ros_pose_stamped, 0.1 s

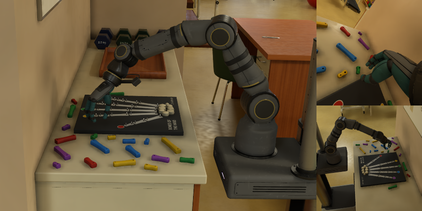R 565 -22 68, 1 -1 -100, 84 54 0, 28, tips 12 19 104, 18 60 105, 3 60 105. Base. Camera 466 1422 658, -6 -93 -35, -100 5 4
pose: {position: {x: 0.5651, y: -0.0221, z: 0.0676}, orientation: {x: 0.477, y: 0.879, z: -0.001, w: 0.005}}
gripper: {position: 0.0281}
thumb: {thumb_x: 0.0124, thumb_y: 0.0190, thumb_z: 0.1039}
index: {index_x: 0.0176, index_y: 0.0598, index_z: 0.1051}
middle: {middle_x: 0.0035, middle_y: 0.0597, middle_z: 0.1051}
base: {forward: 0.0000, left: 0.0000, turn_left: 0.000}

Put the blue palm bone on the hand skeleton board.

pose: {position: {x: 0.5564, y: 0.0363, z: 0.0667}, orientation: {x: 0.447, y: 0.895, z: -0.001, w: 0.000}}
gripper: {position: 0.0282}
thumb: {thumb_x: 0.0122, thumb_y: 0.0189, thumb_z: 0.1039}
index: {index_x: 0.0176, index_y: 0.0599, index_z: 0.1052}
middle: {middle_x: 0.0035, middle_y: 0.0600, middle_z: 0.1049}
base: {forward: 0.0003, left: 0.0002, turn_left: 0.000}
